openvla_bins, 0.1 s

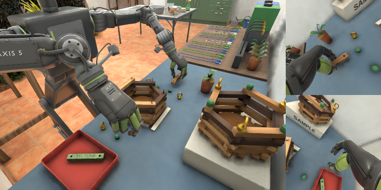R -49 85 412, 2 78 62, 83 33 -45, 34, tips 15 22 124, 24 71 125, 7 71 125, -10 40 66, -22 40 59. L 190 -100 836, 1 79 61, -84 -33 44, 14, tips 15 -33 124, 23 -62 125, 6 -61 125, -9 -40 60, -21 -40 55. Base. Camera 482, -3 -78 -62

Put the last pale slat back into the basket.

128 128 128 128 128 128 90 128 128 128 128 128 128 128 128 128 128 128 128 128 128 128 122 122 115 127 118 121 0 128 128 128 128 128 128 128 128 128 128 127 127 128 128 128 128 128 128
